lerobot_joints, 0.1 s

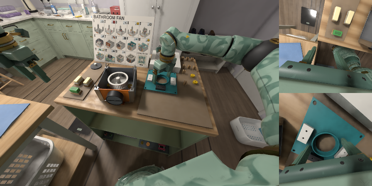R joints 105 48 -94 95 -123 106 -3, 548 -269 897, 0 -1 -100, 28 -96 1, 100. L joints 127 42 -108 82 144 -112 45, 578 282 1014, 0 0 -100, -47 -88 0, 60. Torso joints 233. Base. Head -17 50. Camera 186 -23 1262, 61 -19 -77, -29 -96 0
{"right_j1.pos": 105.0, "right_j2.pos": 48.4, "right_j3.pos": -94.1, "right_j4.pos": 95.0, "right_j5.pos": -122.8, "right_j6.pos": 106.3, "right_j7.pos": -3.3, "right_grip.pos": 91, "left_j1.pos": 127.0, "left_j2.pos": 42.5, "left_j3.pos": -107.8, "left_j4.pos": 81.6, "left_j5.pos": 144.2, "left_j6.pos": -111.8, "left_j7.pos": 45.1, "left_grip.pos": 55, "t1.pos": 232.9, "forward.pos": 0.0, "left.pos": 0.0, "turn_left.pos": 0.0, "pan.pos": -16.9, "tilt.pos": 50.1}

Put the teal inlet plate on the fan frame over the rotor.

{"right_j1.pos": 104.7, "right_j2.pos": 48.5, "right_j3.pos": -94.0, "right_j4.pos": 95.1, "right_j5.pos": -122.8, "right_j6.pos": 106.0, "right_j7.pos": -3.1, "right_grip.pos": 91, "left_j1.pos": 127.0, "left_j2.pos": 42.5, "left_j3.pos": -107.8, "left_j4.pos": 81.6, "left_j5.pos": 144.2, "left_j6.pos": -111.8, "left_j7.pos": 45.1, "left_grip.pos": 55, "t1.pos": 232.9, "forward.pos": -0.1, "left.pos": 0.0, "turn_left.pos": 0.0, "pan.pos": -16.9, "tilt.pos": 50.1}
